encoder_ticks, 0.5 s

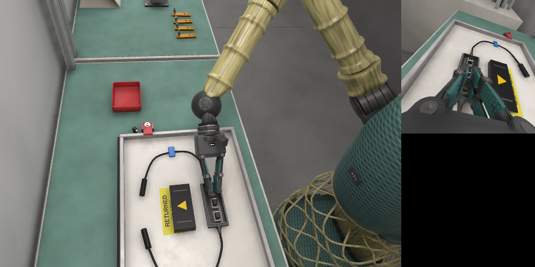R joints 142 28 29 112 28 -35 75, 686 4 45, 1 81 -59, 100 -1 0, 11. Torso joints 430. Camera 868 400 804, -18 -60 -78, -98 18 9
3659,2363,2377,3325,2361,1654,2903,11,430

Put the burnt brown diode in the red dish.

3726,2368,2352,3311,2357,1625,2966,0,430
